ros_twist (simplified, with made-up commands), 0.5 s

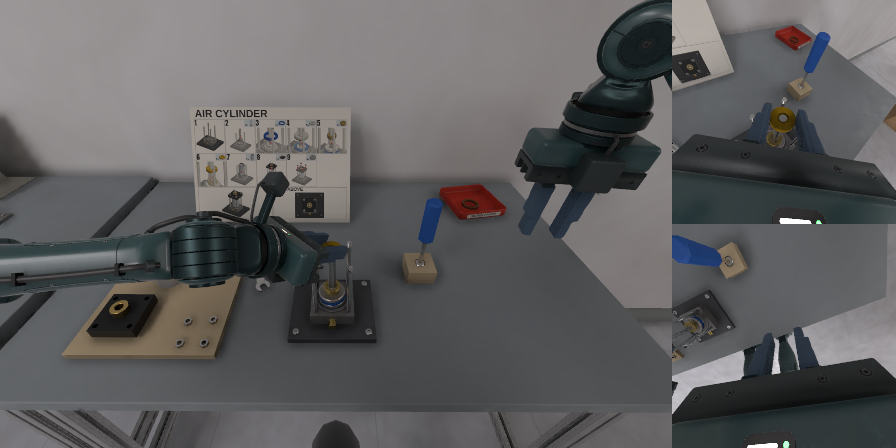R 420 -274 256, 0 0 -100, -17 -99 0, 28. L 468 9 177, 61 -62 -50, -71 -70 0, 34. Base. Head 0 38. Camera 116 0 496, 79 0 -62, 0 -100 0

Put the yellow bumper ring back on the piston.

right_twist: {linear: {x: 0.000, y: 0.000, z: 0.000}, angular: {x: 0.00, y: 0.00, z: 0.00}}
right_gripper: {position: 0.028}
left_twist: {linear: {x: 0.002, y: 0.000, z: -0.029}, angular: {x: 0.00, y: 0.00, z: 0.00}}
left_gripper: {position: 0.000}
cmd_vel: {linear: {x: 0.000, y: 0.000}, angular: {z: 0.000}}
head: {pan: 0.00, tilt: 0.00}
